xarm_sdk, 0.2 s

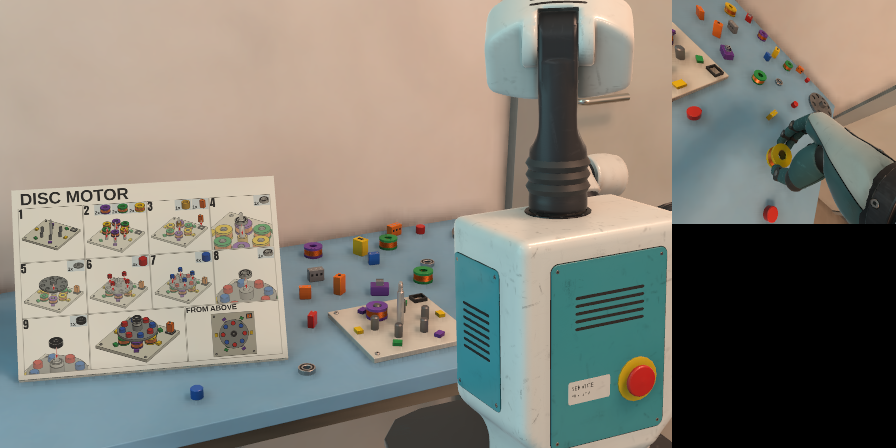R 611 -386 67, 1 0 -100, 98 19 1, 29, tips 14 26 124, 23 70 125, 6 70 125, -10 43 56, -22 42 51. Base. Camera -816 597 781, 87 -36 -35, -38 -92 -1
arm.set_servo_cartesian([610.9, -385.5, 66.7, 179.6, 0.4, 101.0])
arm.set_gripper_position(261)
arm.move_thumb(14.4, 25.6, 123.8)
arm.move_index(23.4, 69.8, 125.3)
arm.move_middle(6.4, 70.2, 124.9)
arm.move_ring(-10.4, 42.8, 55.7)
arm.move_little(-21.9, 41.6, 51.0)
base.move(0.0, 0.0, 0.0)

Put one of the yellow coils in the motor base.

arm.set_servo_cartesian([574.0, -387.6, 86.9, 179.8, 0.3, 101.1])
arm.set_gripper_position(129)
arm.move_thumb(15.1, 39.5, 120.0)
arm.move_index(22.5, 62.8, 123.5)
arm.move_middle(6.2, 63.5, 122.8)
arm.move_ring(-10.1, 42.3, 55.8)
arm.move_little(-21.5, 41.5, 50.9)
